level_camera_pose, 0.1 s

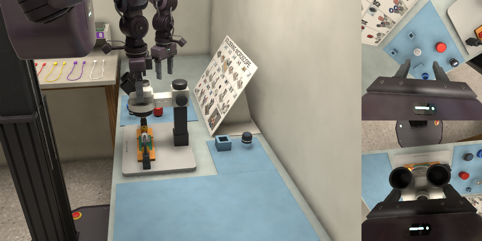R -134 436 963, 1 100 0, -13 0 99, 96. L -70 502 1285, 0 100 0, -60 0 -80, 60. Base. Camera 655, 0 49 87, 100 1 0
R466609491501600500487500599096 L482625571500600500440500420060 B500500500

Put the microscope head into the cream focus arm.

R467609491501600500487500599110
